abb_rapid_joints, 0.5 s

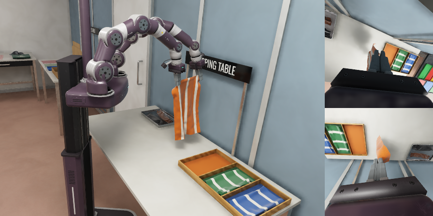R joints -40 22 32 67 0 48 -6, 438 143 494, 14 10 -98, -72 69 -3, 2. L joints 11 32 20 69 0 42 -145, 591 307 493, 29 5 -95, 69 -70 18, 6. Torso joints 991. Base. Camera 373 -1307 885, -1 93 -36, 100 4 6
T_ROB_R: MoveAbsJ [-39.9,22.1,32.0,67.4,-0.3,48.2,-6.0], vmax, fine, tool0;
T_ROB_R: g_MoveTo 1.6;
T_ROB_L: MoveAbsJ [11.1,31.9,20.4,69.0,0.0,41.5,-145.0], vmax, fine, tool0;
T_ROB_L: g_MoveTo 5.8;
Set_torso [990.7];
Set_base [0.0,0.0,0.0];

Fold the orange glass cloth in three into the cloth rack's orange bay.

T_ROB_R: MoveAbsJ [-40.8,21.2,32.3,68.3,-0.8,48.0,-4.7], vmax, fine, tool0;
T_ROB_R: g_MoveTo 0.0;
T_ROB_L: MoveAbsJ [11.6,30.2,21.1,70.7,0.4,40.6,-145.9], vmax, fine, tool0;
T_ROB_L: g_MoveTo 1.9;
Set_base [51.7,-68.3,-12.3];
